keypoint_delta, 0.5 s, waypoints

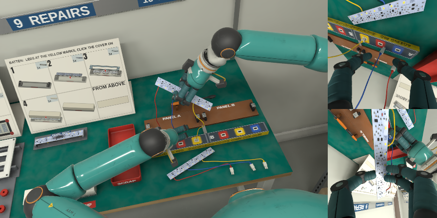R -23 644 599, -53 83 13, -19 3 -98, 16, tips 0 -20 130, 12 15 130, -12 10 132. L -61 815 554, 15 80 58, -92 33 -22, 59, tips 0 32 145, 12 -31 146, -12 -57 147. Base. Camera 910, -8 76 64, 99 10 0

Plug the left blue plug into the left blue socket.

R500499500497500485503500515t500505499i500493495m500496498 L518525521485501493482506506t500500500i500500500m500500500 B500500500
